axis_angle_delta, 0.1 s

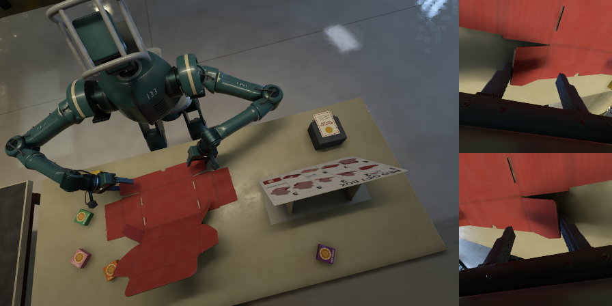R 355 -190 45, -4 47 -88, 8 -88 -47, 70. L 328 142 46, 4 -46 -89, 8 -88 46, 70. Base. Camera 691 303 962, -38 -1 -93, 20 97 -10

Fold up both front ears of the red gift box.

right position: -0.1 0.2 0.4; rotation: 0.99 0.11 0.02 2.6; gripper: 5.6
left position: 0.1 -0.2 0.4; rotation: -0.99 -0.13 -0.01 2.9; gripper: 5.6
base: 0.0 0.0 0.0
